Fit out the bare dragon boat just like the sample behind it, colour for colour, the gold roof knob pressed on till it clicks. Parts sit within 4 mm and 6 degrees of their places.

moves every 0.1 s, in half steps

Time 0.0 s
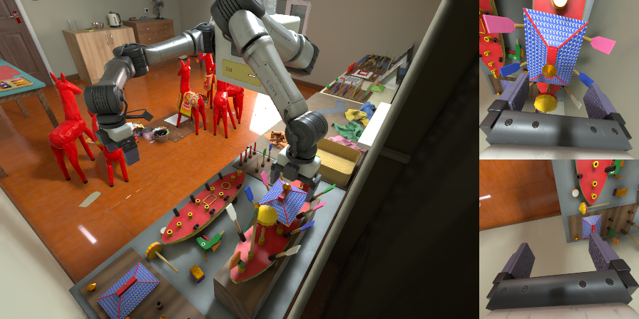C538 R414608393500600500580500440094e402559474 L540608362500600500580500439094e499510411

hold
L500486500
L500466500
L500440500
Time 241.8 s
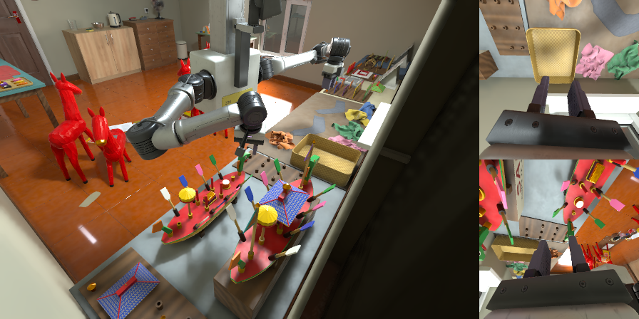C538 R510612412501596527400498510032e433594399 L613595527500600500572500569034e623574604

R429484466499464496500e436480516
R427486468499462496500e443494518
R429484467496462495500
R429486467496462495500
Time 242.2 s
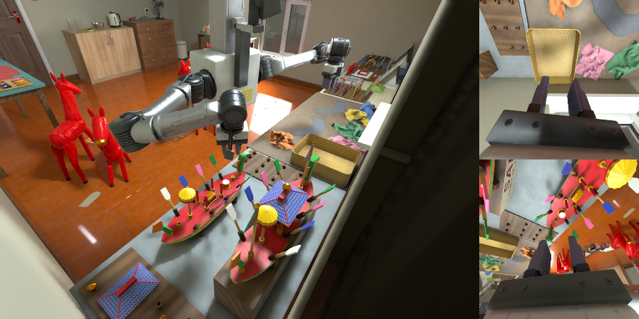C538 R495608405497597525402502482032e420591402 L613595527500600500572500569034e623574604

R429486467499462496500
R429488466499462496500
R431490465499462496500e448490522
R430496463498462494500e450482528 Le499496498
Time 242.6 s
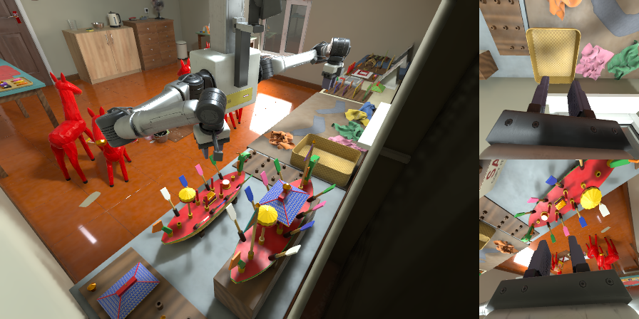C538 R480606397494597523411505456032e409590407 L613595527500600500572500569034e623573604

R431504461498462494500e453484529
R434514457499462496500e458494528
R440524456497462497500
R448534453496462495500
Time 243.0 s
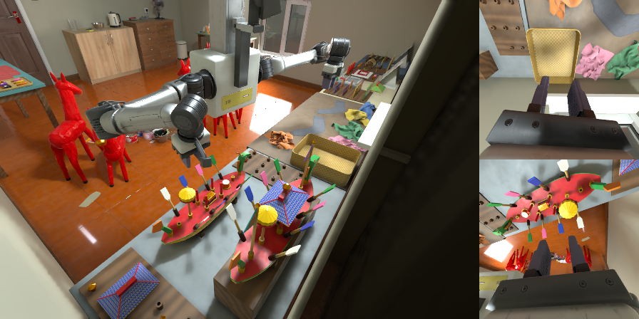C538 R466608388492598520427507433032e400588412 L613596527500600500572500569034e623574604

R452542454498462494500
R459548454499462496500
R461552456497462497500
R466554456496462495500
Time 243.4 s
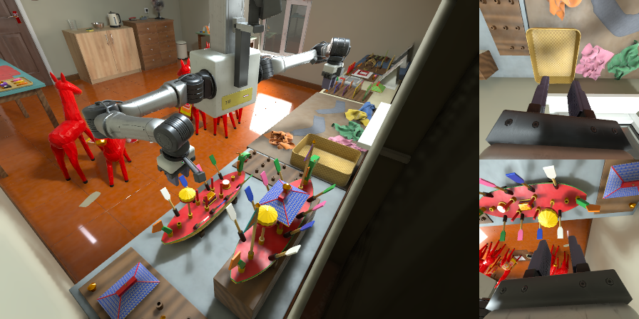C538 R457618378490598516448509415032e395589416 L613595527500600500572500569034e623573604

R463554455498464494500
R463556455498462494500
R465554454498462494500
R466554456496462495500
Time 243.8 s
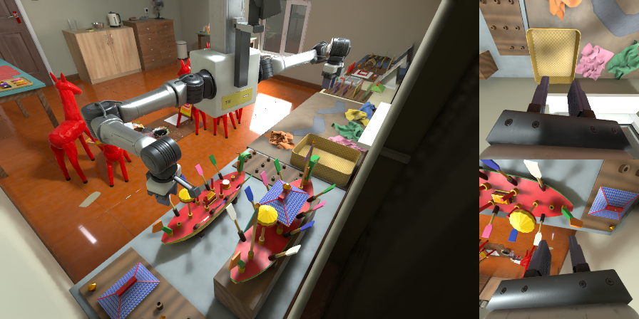C538 R450630369490599513474510404032e393590417 L613595527500600500572500569034e623573604

R463554455496462495500
R463554455498462494500
R465554454499462496500
R466554456496462495500
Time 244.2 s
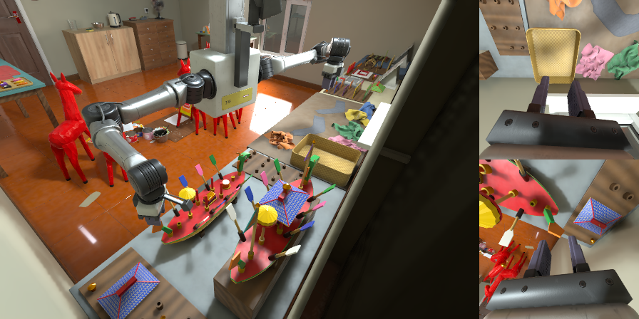C538 R442642359491599509502509400032e393591417 L613596527500600500572500569034e623574604

R466554456496462495500
R464554457498462494500
R465554454498462494500
R467554454496462495500
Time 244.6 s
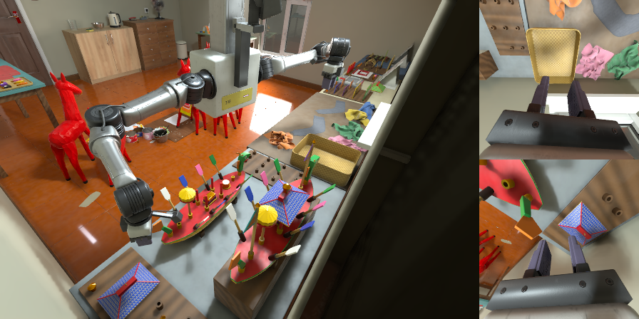C538 R434653349493600505530507405032e395594416 L613595527500600500572500569034e623573604

R466554456497462497500
R466554456499462496500
R466554456498462494500
R467554456496462495500
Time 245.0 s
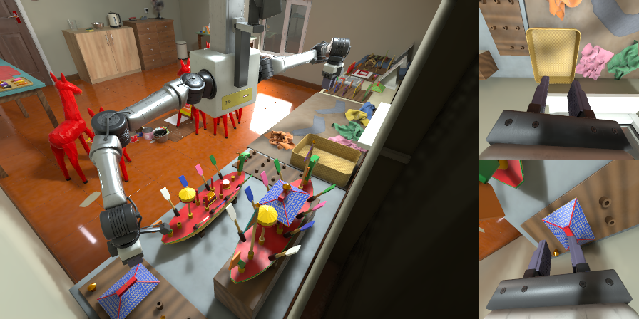C538 R427665340496600503555505417032e400598412 L613595527500600500572500569034e623573604

R467554456496464495500
R471552461498466494500
R477548467499470496500
R487540479499476496500
